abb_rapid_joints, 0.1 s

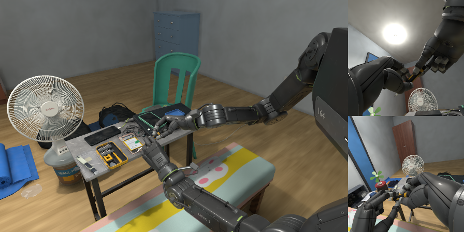R joints 7 32 -28 118 -16 -55 112, 548 -171 180, 66 50 -56, 67 -73 15, 7, tips 13 29 104, 20 47 104, 6 51 105, -8 33 50, -18 33 45. L joints 28 -3 -49 55 19 37 26, 570 -150 164, 53 -82 -19, -42 -7 -90, 10, tips 13 -26 105, 20 -50 105, 5 -49 105, -9 -36 47, -18 -35 42. Torso joints 621. Camera 416 414 602, 11 -86 -50, -99 -12 0
T_ROB_R: MoveAbsJ [7.0,32.3,-28.4,118.4,-16.1,-54.8,112.1], vmax, fine, tool0;
T_ROB_R: g_MoveTo 6.9;
T_ROB_R: Set_thumb [12.9,29.4,104.1];
T_ROB_R: Set_index [20.0,47.3,104.5];
T_ROB_R: Set_middle [5.6,50.5,104.9];
T_ROB_R: Set_ring [-8.3,33.5,50.0];
T_ROB_R: Set_little [-17.8,33.1,45.2];
T_ROB_L: MoveAbsJ [27.8,-2.8,-49.1,55.1,18.7,36.6,25.6], vmax, fine, tool0;
T_ROB_L: g_MoveTo 10.4;
T_ROB_L: Set_thumb [12.6,-26.4,104.5];
T_ROB_L: Set_index [19.6,-49.8,105.4];
T_ROB_L: Set_middle [5.0,-48.8,105.2];
T_ROB_L: Set_ring [-8.6,-35.9,47.1];
T_ROB_L: Set_little [-18.3,-35.2,42.5];
Set_torso [621.2];

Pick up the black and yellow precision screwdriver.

T_ROB_R: MoveAbsJ [7.0,32.3,-28.4,118.5,-16.1,-54.8,112.1], vmax, fine, tool0;
T_ROB_R: g_MoveTo 0.0;
T_ROB_R: Set_thumb [13.7,42.4,99.4];
T_ROB_R: Set_index [18.8,41.9,102.5];
T_ROB_R: Set_middle [5.1,42.5,101.1];
T_ROB_R: Set_ring [-8.4,33.6,49.2];
T_ROB_R: Set_little [-17.6,33.5,44.5];
T_ROB_L: g_MoveTo 0.0;
T_ROB_L: Set_thumb [12.6,-27.3,104.0];
T_ROB_L: Set_index [19.6,-49.3,104.9];
T_ROB_L: Set_middle [5.0,-48.9,104.7];
T_ROB_L: Set_ring [-8.9,-35.3,47.0];
T_ROB_L: Set_little [-17.8,-34.7,42.7];
